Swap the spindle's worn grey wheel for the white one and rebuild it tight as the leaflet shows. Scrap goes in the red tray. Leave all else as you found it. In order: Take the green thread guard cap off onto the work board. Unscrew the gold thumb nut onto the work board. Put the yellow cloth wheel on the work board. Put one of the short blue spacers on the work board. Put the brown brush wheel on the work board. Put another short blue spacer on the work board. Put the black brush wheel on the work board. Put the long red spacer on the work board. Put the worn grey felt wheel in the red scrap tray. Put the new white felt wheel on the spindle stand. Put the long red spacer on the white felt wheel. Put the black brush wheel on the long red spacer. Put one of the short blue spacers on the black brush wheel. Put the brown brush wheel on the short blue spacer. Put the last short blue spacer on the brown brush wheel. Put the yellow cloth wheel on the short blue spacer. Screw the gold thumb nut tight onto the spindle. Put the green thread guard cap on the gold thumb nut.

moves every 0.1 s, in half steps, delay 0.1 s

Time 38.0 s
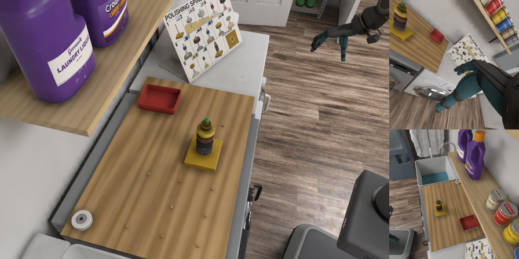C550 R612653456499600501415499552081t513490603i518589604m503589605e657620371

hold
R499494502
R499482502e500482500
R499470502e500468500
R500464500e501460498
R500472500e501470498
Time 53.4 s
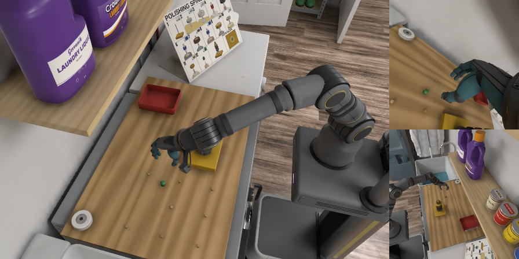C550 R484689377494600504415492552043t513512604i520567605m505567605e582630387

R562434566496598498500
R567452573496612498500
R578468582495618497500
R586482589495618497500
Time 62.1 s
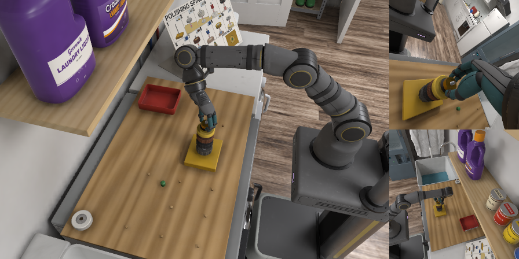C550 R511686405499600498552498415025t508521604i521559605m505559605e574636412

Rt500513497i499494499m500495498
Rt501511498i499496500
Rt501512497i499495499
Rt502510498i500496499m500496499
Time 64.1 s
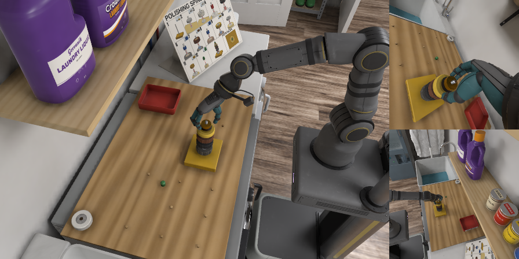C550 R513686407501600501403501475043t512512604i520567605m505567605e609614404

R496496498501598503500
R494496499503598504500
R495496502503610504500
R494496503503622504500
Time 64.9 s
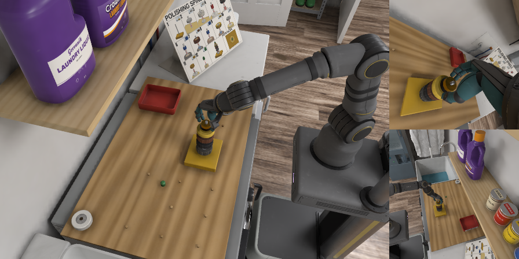C550 R514686406501600500446500584043t513512604i520567605m505567605e605615399

R500498500503642499500
R502500501503634499500
R503502499501598498500
R503502499501556498500
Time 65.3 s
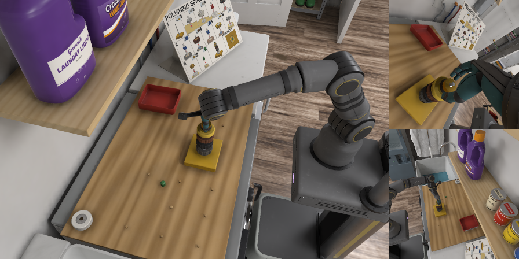C550 R514685405500600501518499598043t513512604i520567605m505567605e589623392

hold
hold
hold
hold
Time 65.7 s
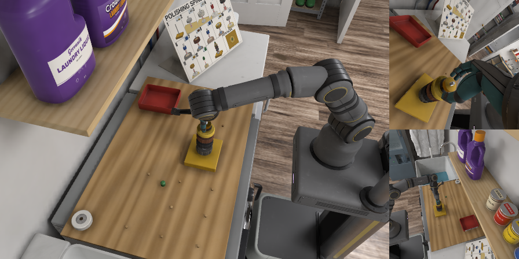C550 R514686405501600501534499594043t513512604i520567605m505567605e584627390

R499500502500498500500t500503500i500497500m500497500
R497500501500496500500t500508500i500492500m500492500
R497500501500492500500t500503500i500499500m500499500
R497498501500486500500t501508499i500497499m500497499
R499498502500474500500t500502500i500497500m500496500
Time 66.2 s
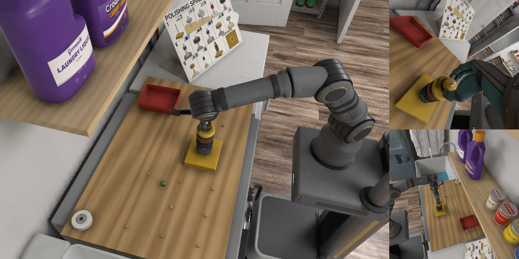C550 R514686404501600501532499595034t513516604i520563605m505563605e584627390

R499498502500458500500t500503500
R501498503500428500500t500497501
R502500501500396500500t500501500i500501500m500499500
R502500501500372500500t500507499i499498500m500498499
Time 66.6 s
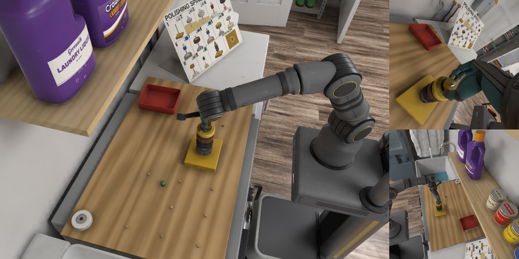C550 R514686405501600501506499600029t513517604i520559605m505559605e588624391

R502500501500360500500t501513497i499496499m500495498
R502498501500358500500t501516496i499493498m500494497
R501498503500358500500t500514497m500493498
R501498503499370502500t500515497i500493499m500492498
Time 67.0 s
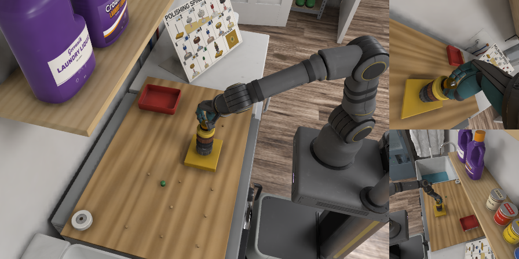C550 R514686406501600501436499577025t514520604i520558605m505558604e603616398

R501498503499382502500t499514497
R501498503499394502500i499493499
R498498504499400502500
R498498504499404502500
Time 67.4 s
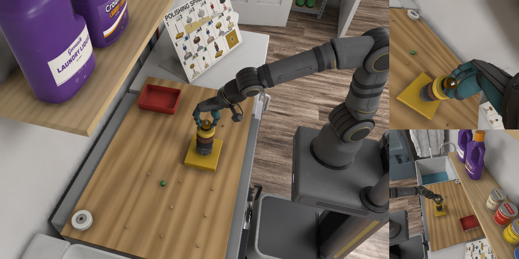C550 R513686406501600501403500522025t514522604i520559605m505559605e612614403

R498500504499402502500
R498500504499390502500
R498500504496376503500
R496498503496364503500
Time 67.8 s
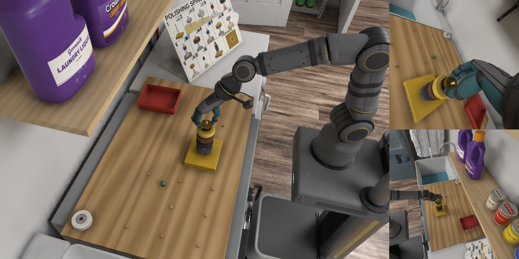C550 R512686407500600502405501468025t514522604i520559605m505559605e610614404

R496498503495358502500e399536522
R496498503495356502500
R499498502496354500500
R499500502496354500500
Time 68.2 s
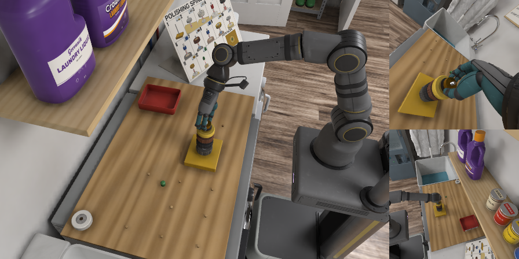C550 R511686406499600501453500412025t514521604i520558605m505558605e596618408

R499500502496354498500
R499500502496354498500
R499500502499362497500
R501500503499400497500
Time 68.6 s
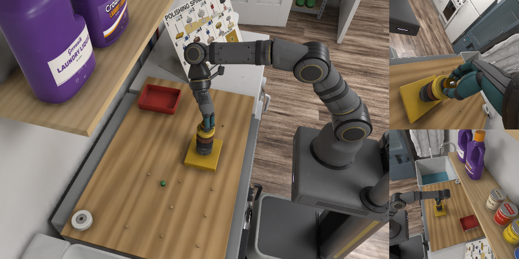C550 R511685405499600499531500405025t514521604i520558605m505558605e579630412

R502500501499442497500
hold
hold
Rt498509498i499495499m500494498
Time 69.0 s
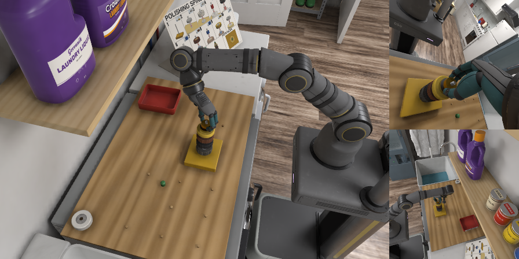C550 R511686404500600499561499421025t514521604i520558605m505558605e571639412

hold
hold
hold
R499500502500504500500t499505499i500498499m500497499
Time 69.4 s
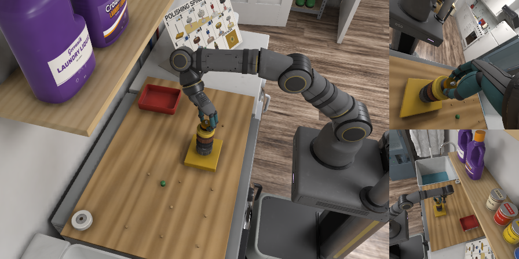C550 R511686404500600499561499421025t513520604i520558605m505558605e571639411

R500498500500510500500t501500500i500501500m500499500
R500498500500536500500t500499500m500501500
R500498500500564500500t500498500i500502500m500502500
R501498503500596500500t500498500i500502500m500503500
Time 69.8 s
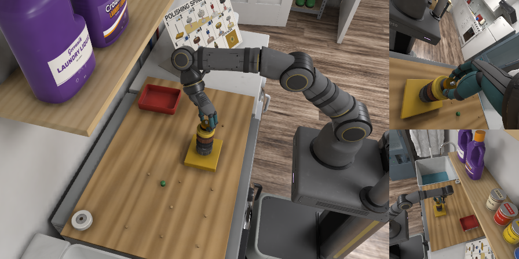C550 R511685404500600499553499415028t513519605i520559605m505559605e572638412

R501498503499620502500t500498500i500503500m500503500e584420489
R501498503499634502500t500493500i500506500m500507500
R501498503499640502500t500494500i500506500
R503498504497642501500
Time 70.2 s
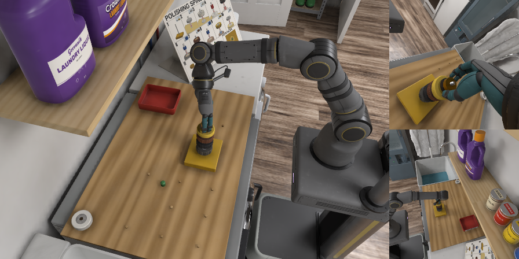C550 R511686405499600500492500400037t513514605i520564605m505564605e583627411

R503498504497642501500
R503498504499642502500
R502500501500640500500
R502500501500628500500
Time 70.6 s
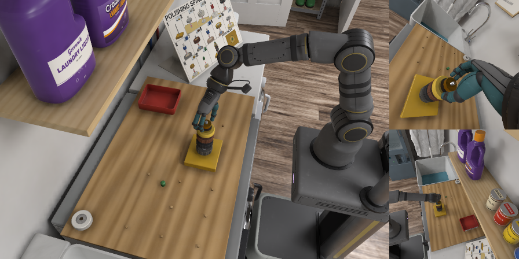C550 R512686406499600500424500435043t513511605i520567605m505567605e600617407

R500498500501614503500
R497496501501604503500
R496496498501598503500
R496496498501596503500
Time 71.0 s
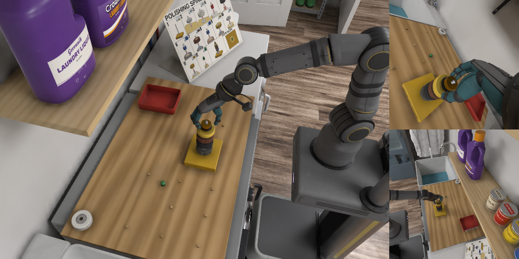C550 R513686407501600501400501493043t513511605i520567605m505567605e611614404

R496496498503598504500
R495496502503610504500
R494496503503626504500
R493496505504636502500
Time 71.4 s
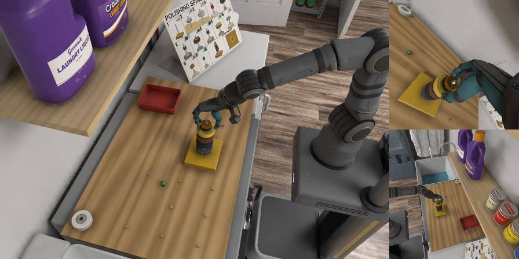C550 R514686406501600500411501546043t513511605i520567605m505567605e612614402

R494496503505642503500
R495498504504644500500
R499498502504644500500
R502500501503644499500
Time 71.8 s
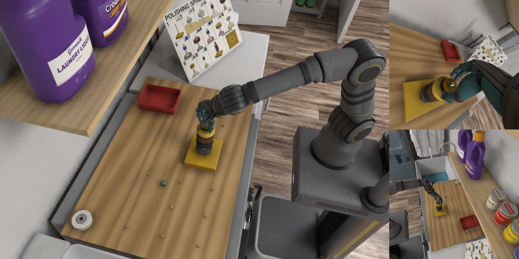C550 R514685406500600500467500595043t513511605i520567605m505567605e600617396

R503500499503634499500
R501502498501596498500
hold
hold
